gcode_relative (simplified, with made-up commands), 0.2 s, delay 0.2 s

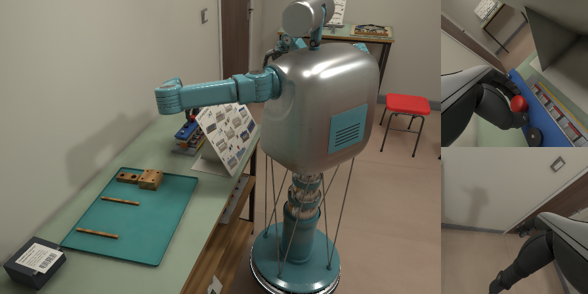R 515 -181 242, 0 0 -100, 100 0 0, 96, tips 15 -12 123, 21 106 124, 4 106 125. L 468 316 134, -1 1 -100, -59 81 1, 36, tips 16 -21 125, 24 -72 125, 6 -73 125. Base. Camera -795 865 898, 72 -40 -57, -50 -86 -3

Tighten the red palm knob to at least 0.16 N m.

T2 G91 G1 X0.0 Y0.0 Z0.0 A-0.1 B-0.2 C0.3 S36.4
